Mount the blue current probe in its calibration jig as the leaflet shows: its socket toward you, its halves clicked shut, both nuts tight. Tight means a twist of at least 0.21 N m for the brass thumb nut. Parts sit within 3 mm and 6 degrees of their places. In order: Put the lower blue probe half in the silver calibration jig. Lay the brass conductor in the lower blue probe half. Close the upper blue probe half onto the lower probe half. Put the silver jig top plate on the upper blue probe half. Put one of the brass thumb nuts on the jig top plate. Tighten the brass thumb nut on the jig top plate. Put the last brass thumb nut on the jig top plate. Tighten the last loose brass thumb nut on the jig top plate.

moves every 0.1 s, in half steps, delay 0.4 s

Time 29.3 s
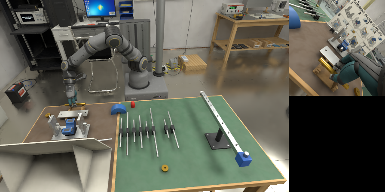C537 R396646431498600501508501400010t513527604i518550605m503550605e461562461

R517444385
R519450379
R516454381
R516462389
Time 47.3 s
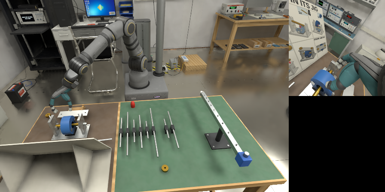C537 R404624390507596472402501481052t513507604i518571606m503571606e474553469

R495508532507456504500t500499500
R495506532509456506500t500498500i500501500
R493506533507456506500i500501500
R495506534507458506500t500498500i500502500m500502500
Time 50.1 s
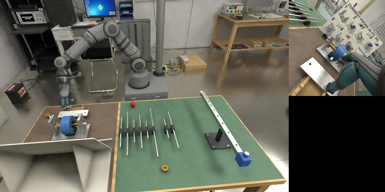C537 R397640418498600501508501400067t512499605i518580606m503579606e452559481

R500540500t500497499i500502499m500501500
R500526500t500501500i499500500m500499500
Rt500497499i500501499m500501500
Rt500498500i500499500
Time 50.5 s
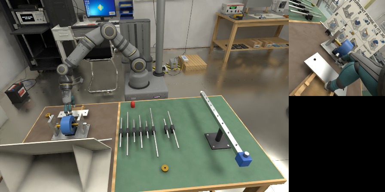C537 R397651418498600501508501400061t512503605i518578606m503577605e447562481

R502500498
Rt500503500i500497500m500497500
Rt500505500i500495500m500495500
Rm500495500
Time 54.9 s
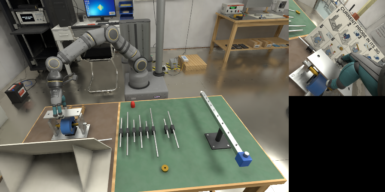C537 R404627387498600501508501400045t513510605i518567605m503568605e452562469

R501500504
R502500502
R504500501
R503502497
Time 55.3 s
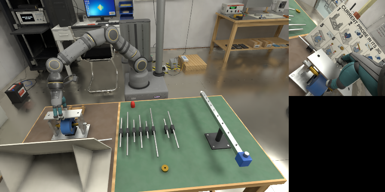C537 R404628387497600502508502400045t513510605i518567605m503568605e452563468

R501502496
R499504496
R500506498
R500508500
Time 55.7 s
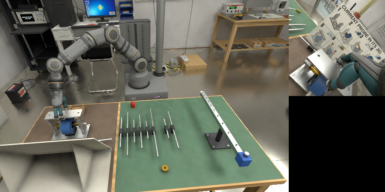C537 R404628387497600502508502400045t513510605i518567605m503568605e453563468

R500508502
R500508502
R500508500
R500510500
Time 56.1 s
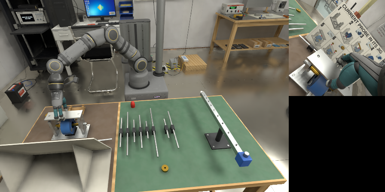C537 R404629387497600502508502400045t513510605i518567605m503568605e452563468

R500510500
R500508500
Ri499487498m501492498
hold
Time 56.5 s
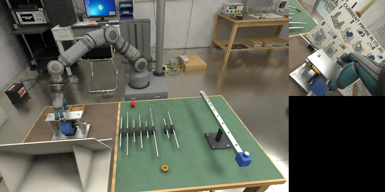C537 R404631387497600502508502400045t513510605i518567605m503568605e452563468

hold
Rt500511499i500494499m500496499
R500500500t500501500i501500500m499500500
R502498500t500499500i500501500m500501500
Rt500499500i500502500m500502500
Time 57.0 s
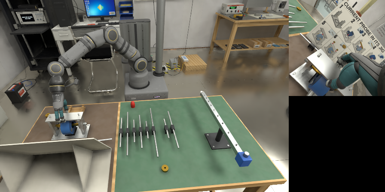C537 R404632387497600502508502400047t513509605i518569605m503569605e452563468

Rt500498500i500502500m500502500
R500498498t500497500i500502500m500503500
Rt500493500i500507500m500507500
Rt500494500
Rt500496500
R500496500t500499500
R500486500
R502472498t500501500
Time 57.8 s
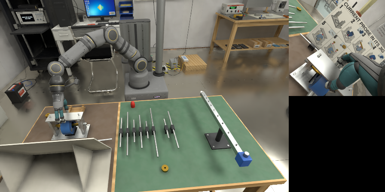C537 R404632387497600502508502400054t513505605i518572605m503572605e452563468

R511454494t500503500i500497500m500498500
R527442488t500501500i500499500m500499500
R555446475t500502500i500497500m500499500
R583460465500498500500t500507500i500494500m500497500
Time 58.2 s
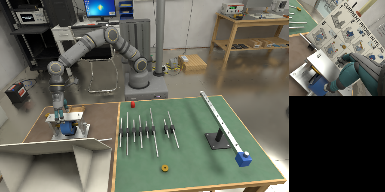C537 R404631387497600502508502400062t513502605i518577605m503577605e452563468

R604476455t500501500i500499500m500499500
R613486451m500499500
R616490448500498500500
R618490448t500500499m500499500
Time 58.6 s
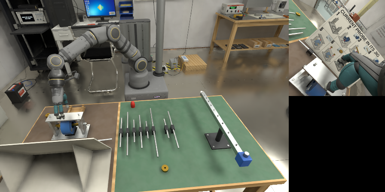C537 R411621384497600502508502400059t513504605i518574605m503576605e458559469

R619490451500496498500
R619490451t500501500i500499500m500498500
R615492452m500499500
R611496451498498500500t500502500
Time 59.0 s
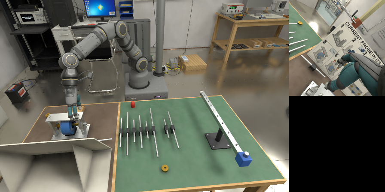C537 R431618376497600502510502400056t512505605i518574605m503574605e466556468

R607508450t500501500i500498500m500499500
R605522450498498500500t500502500m500498500
R607536450500498500500t500504500i500496500
R609544452500496500500t500502500i500498500m500498500
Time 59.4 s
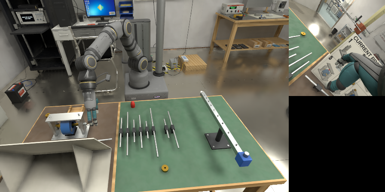C537 R453617367497600502511502401055t513506605i518573605m504573605e472555465

R607548452t500505500i500497500
R605548450t500501500i500499500
R606550448498498500500m500499500
R608552448
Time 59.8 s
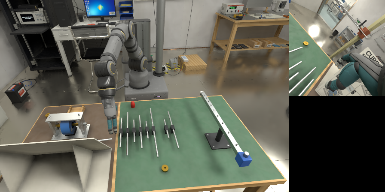C537 R473621358497600502512502401049t513509604i518570605m504571605e477557458

R607552452498498498500m500498500
R604550457498498498500i500499500m500498500
R597550460t500504500i500497500
R585550466498498500500t500501500i500499500
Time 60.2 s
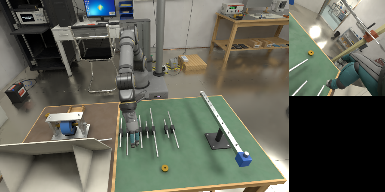C537 R492630349497600502514502401046t513510604i518569605m504570605e483563449

R561542475
R536530485
R514514493t500499500
hold
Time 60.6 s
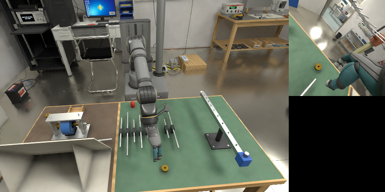C537 R509638342498600501515502401045t513511604i518568605m504568605e490570442

R500500500
hold
hold
R496508499t500501500i500499500m500499500
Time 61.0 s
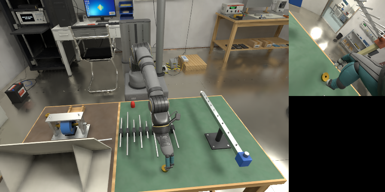C537 R518645338498600501515501401044t513511604i518568605m504568605e495576438

R495522497t500503500i500497500m500497500
R493540494t500504500m500498500
R493552494t501514498i500492499m500495499
R495554495t500503500i500498500m500498500
R497548497t500498500i500501500m500499500
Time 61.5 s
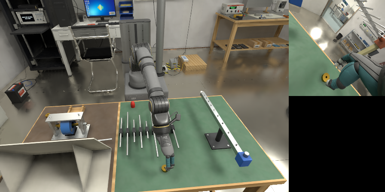C537 R518646338498600501515501401043t513511604i518567605m504568605e495576438

R500534500
R500520500m500501500
hold
hold
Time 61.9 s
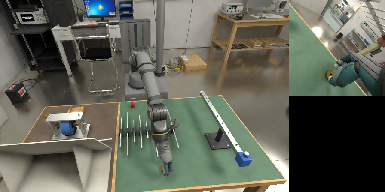C537 R517656337498600501515501401033t513518604i518563605m504564605e495581435

hold
Rt500505500i500495500m500495500
Ri500490500
Rt500505500i500496500m500495500
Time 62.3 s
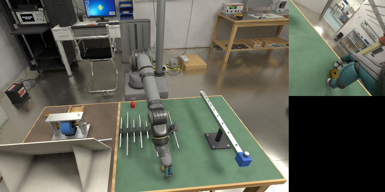C537 R517659337498600501515501401038t513514604i518565605m504565605e495582434

Rt500504500i500496500m500495500
Rt500504500i500497500m500495500
hold
Rt499500500i499500500m500499500
Rt501514496i499492497m500496498
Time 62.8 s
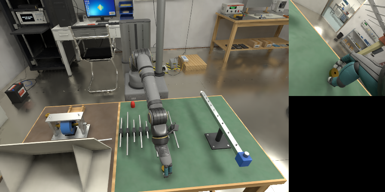C537 R517659337498600501515501401027t513519604i518558605m504560605e495582434

Rt502527490i499484494m500492496
Rt503530488i500481493m500490496
Rt503527489i500483494
hold
Rt503524491i498484495
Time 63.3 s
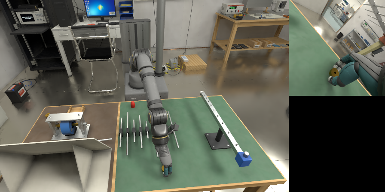C537 R517659337498600501515501401021t513522604i517555605m504556605e495582434

Rt502521493i498486496m501491497
Rt502518494i498488496m501492497
Rt502516496i499489497m501493498
Rt501513496i499491497m500495498
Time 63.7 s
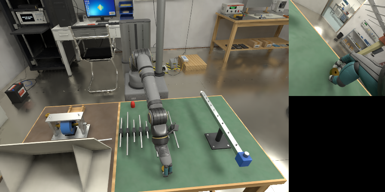C537 R517659337498600501515501401019t513524604i519555605m503556605e495582434

Rt501512497i499492498
R500494502t501510497i499494498
R500484502m500496499
R500464502t501512497i500493498
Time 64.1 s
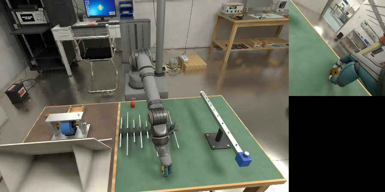C537 R517659337498600501515501401020t513523604i518555605m504556605e495582434

R500440500t501515496i500491498m501495499
R497422503500496500500t501518495i500489497m501493498
R492416508500492500500e475468519
R485418519500482500500i499488496m500492497
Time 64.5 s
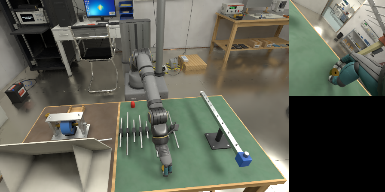C537 R517657337498600501515501401021t513522604i517555605m503556605e495580435

R476424527500472500500t501516496i499489497
R470430534500464500500t501515496i499490497m500493498
R465434537500460500500t501514496i500491497m500494498
R464436541502458500500t501513497i500492498
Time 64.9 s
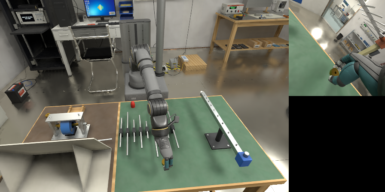C537 R517646338498600500518501402020t513523604i518555605m504556605e493576437

R462436543502456500500t501512497i500493498m501495498
R459444546502456498500t501511497i500494498
R456458550500456498500t501510498m501496499
R451476555500456498500i499495499m500496499
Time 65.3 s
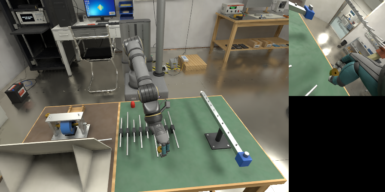C537 R512633343498600500537500407021t513522604i517555605m503556605e484569442

R448494560502456500500t501511498i499494499
R443504563502458500500t501512497
R443510565502458498500t500510497
R443512565502456498500t500509498i500495499
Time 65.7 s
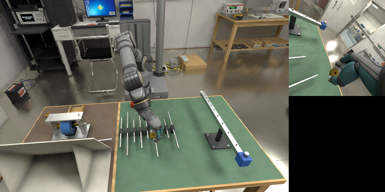C537 R505622351498600499560501420021t513521604i518555605m504556605e475565448

R443514565502456498500t500507498
R443514561502458500500i500496499m500496499
R444512557502460500500
R455510547502464500500m500497499
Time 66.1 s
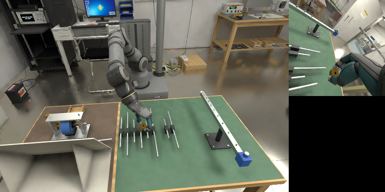C537 R495622362498600499579501439021t513522605i518555606m503556606e467563454

R466506535502472498500t500509498i500495498m500496498
R479504522502484498500
R490502510t500510498
R497500503500498500500t501513497i499493498m501495498
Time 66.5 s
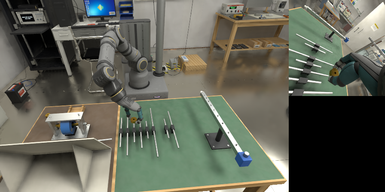C537 R485624374498600498593501462022t513521604i518555606m503556606e460563459

Rt501516496i499491498m501494498
hold
R500500500t501515496
Rt501513496i499492497 B500496500
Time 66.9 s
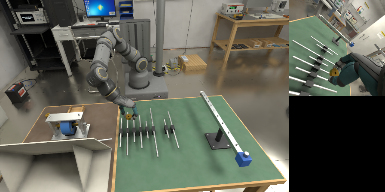C537 R481625379499600499597501474021t513521604i518555605m503556605e458564460

Rt501512497i500493498m500495498 B500486500
Rt501511497i500494498 B500472500
B500458500
B500447500
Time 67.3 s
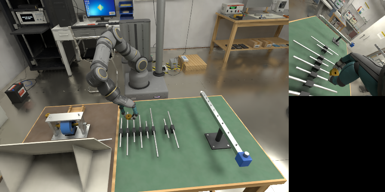C537 R481625379498600498597501475021t513522604i518555605m504556605e457564460

B501441500
B501439500
Rt501513497i499493498 B500442501
B500448501
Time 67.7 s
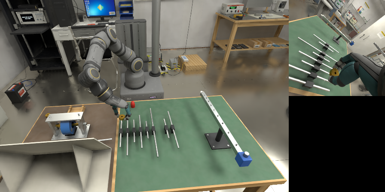C537 R471625378498600498597501475021t513522604i518555605m504556605e447564459

B500459500
B500473500
B500488500
hold
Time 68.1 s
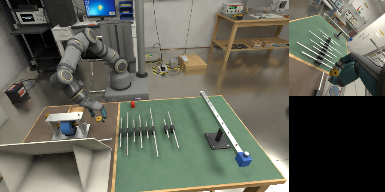C537 R443625375499600499597501475021t513522604i518555605m504556605e418564456

hold
hold
hold
hold
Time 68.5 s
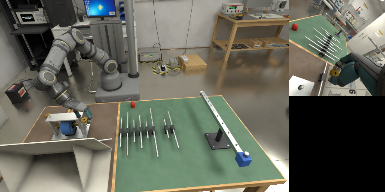C537 R433625375499600499597501475021t513522604i518555605m504556605e411564456

Rt501512497
hold
hold
R495496505500496500500
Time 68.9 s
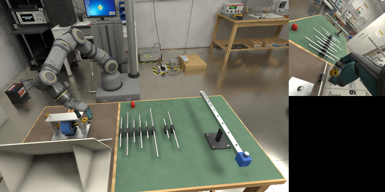C537 R434625375499600499597501475021t513522604i518555605m504556605e411564456

R487492512500490500500
R476486523500480500500
R470480534500472500500
R462476541500466500500
R460476542500462500500
R462482541502464500500
R467488536502468500500
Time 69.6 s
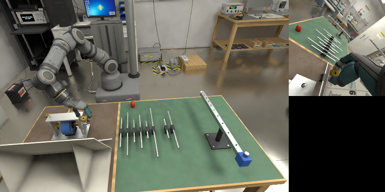C537 R431624377499600498598501483021t513522604i518555605m504556605e410564457

R476498525502478500500
R484504517502486500500
hold
hold
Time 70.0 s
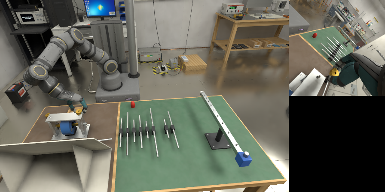C537 R424620385499600498600501505021t513522604i517555605m504556605e408564458

hold
hold
hold
R500504500
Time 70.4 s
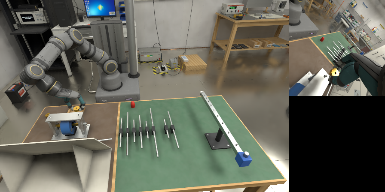C537 R422620388499600498599501514021t513522604i517555605m504556605e407564459

R500508502
R498512502
R497512503
R497512503
R499512504
R500512502
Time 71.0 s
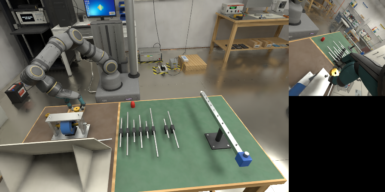C537 R422622388499600498599501513021t513522604i517555605m504556605e407565459

R500512502
R500512500
R500512500
R500512500
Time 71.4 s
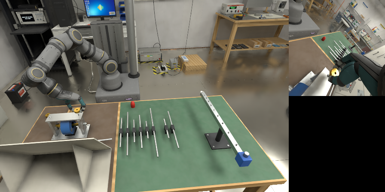C537 R421624389499600499599501513021t513522604i517555605m504556605e406565459

R500512500t500512497
R500510500
R500510500
hold
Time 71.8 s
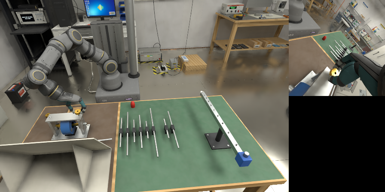C537 R421626389499600499599501513021t513522604i517555605m504556605e406565459

hold
hold
R500500500500528500500
R502498498500560500500
